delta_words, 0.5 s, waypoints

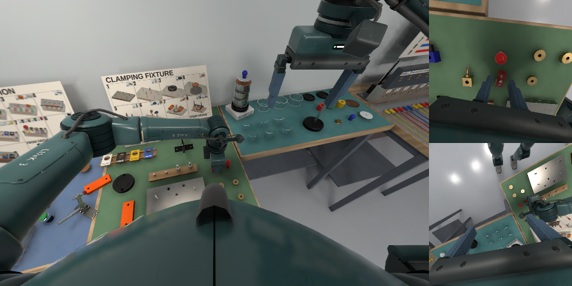R 176 190 271, 0 100 0, -100 0 0, 110. L 6 535 328, -1 100 0, 11 0 -99, 34. Base. Head 0 50. Camera 1430, 0 77 64, 100 0 0

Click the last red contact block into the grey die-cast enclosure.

R right 0 L right 2 down 14 near 1 tipaway 0 B500500500 E499500
